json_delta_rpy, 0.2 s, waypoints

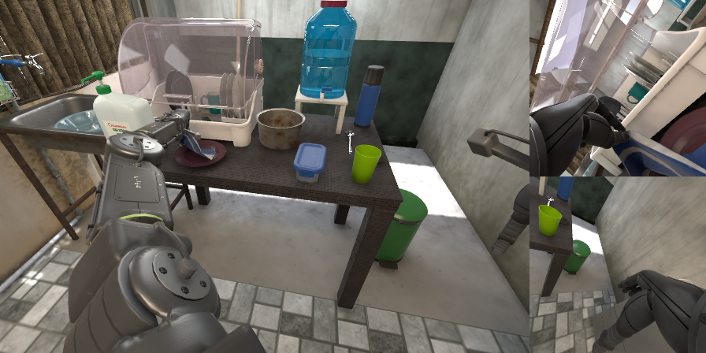R 499 70 254, 0 0 -100, 100 0 0, 81, tips 13 -10 103, 18 89 104, 3 90 105, -11 90 102, -24 88 86. L 327 934 111, 20 60 -78, -50 -62 -61, 0, tips 11 -33 105, 14 -43 106, 6 -38 53, -8 -36 47, -18 -35 42. Camera 101 75 505, 45 67 -60, 83 -56 0

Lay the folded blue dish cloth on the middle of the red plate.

{"right": {"position": {"x": -0.1, "y": -0.2, "z": 0.0}}, "left": {"position": {"x": -6.6, "y": 1.5, "z": -2.1}, "rotation": {"roll": 0.6, "pitch": 0.2, "yaw": 1.5}, "thumb": {"thumb_x": 2.3, "thumb_y": -15.3, "thumb_z": -5.7}, "index": {"index_x": 2.0, "index_y": 14.4, "index_z": -5.6}, "middle": {"middle_x": 0.0, "middle_y": -0.1, "middle_z": -0.2}, "ring": {"ring_x": -0.4, "ring_y": 0.5, "ring_z": 0.5}, "little": {"little_x": 0.5, "little_y": 0.8, "little_z": 0.7}}}
